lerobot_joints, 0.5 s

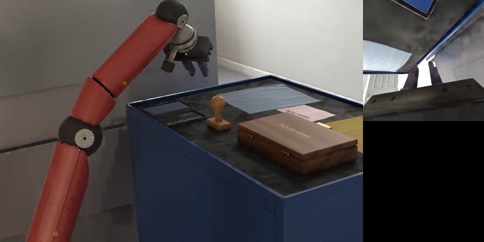R joints 24 20 -29 35 36 93 -31, 529 -266 1035, 65 -5 -76, 9 100 0, 26. Torso joints 187. Camera -946 -713 1412, 90 31 -32, 30 -95 -7
{"j1.pos": 24.1, "j2.pos": 19.6, "j3.pos": -29.0, "j4.pos": 35.2, "j5.pos": 36.3, "j6.pos": 93.1, "j7.pos": -30.5, "grip.pos": 24, "t1.pos": 186.6}

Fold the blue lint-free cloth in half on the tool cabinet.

{"j1.pos": 27.9, "j2.pos": 24.4, "j3.pos": -27.8, "j4.pos": 35.3, "j5.pos": 40.1, "j6.pos": 85.7, "j7.pos": -33.3, "grip.pos": 24, "t1.pos": 186.6}
